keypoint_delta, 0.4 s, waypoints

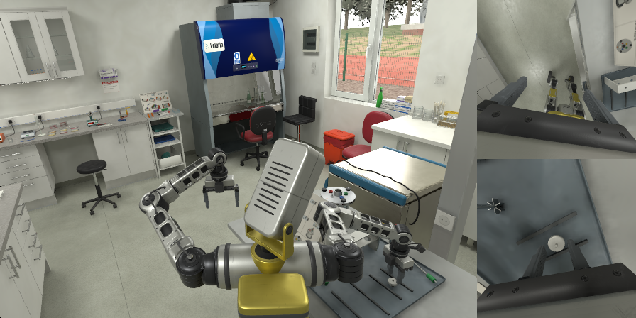R 573 949 924, 1 100 0, 24 0 -97, 42. L -109 631 1036, 0 100 0, 100 0 -2, 110. Base. Camera 1004, -3 39 92, 100 7 0

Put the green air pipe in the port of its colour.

R546465483496496508535500536 L500500500 B500500500
